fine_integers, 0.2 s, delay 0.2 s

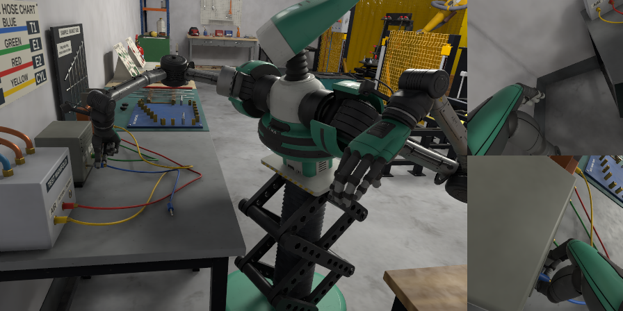R 583 -323 55, 21 20 -96, -41 -87 -27, 10, tips 15 32 125, 23 57 126, 6 58 125, -10 43 56, -22 42 51. L 261 402 233, 0 0 -100, -100 0 0, 96, tips 15 12 123, 21 -106 124, 4 -106 125, -13 -107 122, -28 -104 102. Base. Camera 775 761 520, -51 -78 -38, -85 53 5
58337,-32305,5521,-28112,6450,-2290,968,1547,3242,12486,2339,5669,12573,648,5751,12501,-1049,4332,5553,-2192,4204,5069,26094,40169,23258,22224,-22201,-3,9600,1504,1197,12309,2111,-10567,12423,399,-10621,12529,-1255,-10690,12154,-2814,-10438,10222,0,0,0

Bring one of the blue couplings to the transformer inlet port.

58848,-32549,5608,-28064,6431,-2393,0,2072,6525,11082,2013,3938,11798,538,4412,11804,-1074,4369,5526,-2147,4199,5068,26084,40180,23247,22224,-22200,-3,9600,1503,1197,12309,2111,-10565,12424,399,-10618,12530,-1255,-10691,12154,-2814,-10436,10223,9,-1,3
